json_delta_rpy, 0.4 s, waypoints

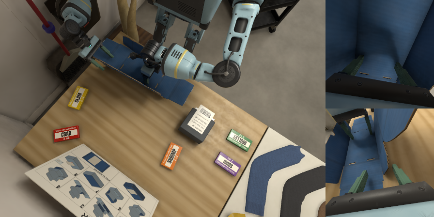R 408 -187 832, 2 77 -64, 100 -2 1, 70. L 348 34 815, 0 0 -100, -100 2 0, 88. Base. Camera 742 265 1766, -27 -10 -96, -48 88 4

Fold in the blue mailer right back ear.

{"right": {"position": {"x": -27.2, "y": 5.6, "z": 0.5}}, "left": {"position": {"x": -0.1, "y": 0.1, "z": -6.9}, "rotation": {"roll": 0.0, "pitch": -0.1, "yaw": 0.0}}, "base": {"forward": 0.2, "left": 0.0, "turn_left": 0.0}}
